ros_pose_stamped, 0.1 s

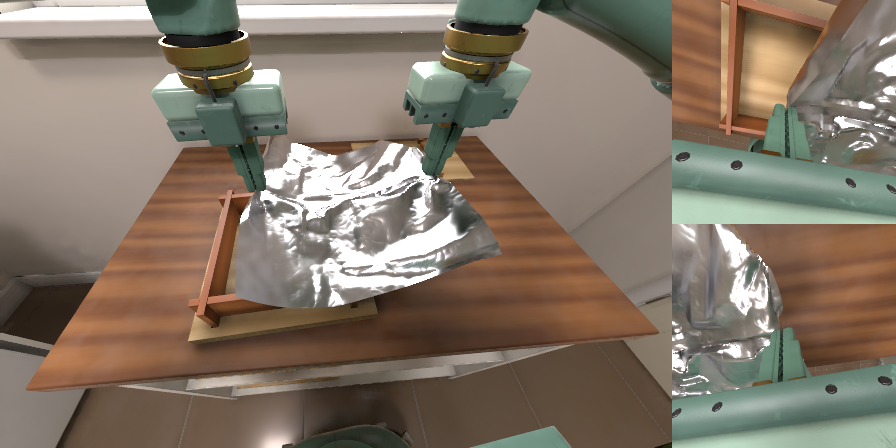R 491 -197 181, 0 0 -100, -4 -100 0, 2. L 500 53 180, 0 0 -100, -4 -100 0, 2. Base. Head -10 50. Camera 246 -12 374, 63 -11 -77, -17 -99 0
right_pose: {position: {x: 0.4911, y: -0.1975, z: 0.1814}, orientation: {x: 1.000, y: -0.021, z: -0.001, w: 0.002}}
right_gripper: {position: 0.0016}
left_pose: {position: {x: 0.5002, y: 0.0533, z: 0.1804}, orientation: {x: 1.000, y: -0.021, z: 0.001, w: 0.002}}
left_gripper: {position: 0.0016}
base: {forward: 0.0000, left: 0.0000, turn_left: 0.000}
head: {pan: -0.173, tilt: 0.873}

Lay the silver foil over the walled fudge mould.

right_pose: {position: {x: 0.4911, y: -0.1984, z: 0.1812}, orientation: {x: 1.000, y: -0.021, z: -0.001, w: 0.001}}
right_gripper: {position: 0.0000}
left_pose: {position: {x: 0.5002, y: 0.0525, z: 0.1804}, orientation: {x: 1.000, y: -0.021, z: 0.001, w: 0.001}}
left_gripper: {position: 0.0002}
base: {forward: 0.0043, left: 0.0492, turn_left: 0.000}
head: {pan: -0.170, tilt: 0.873}
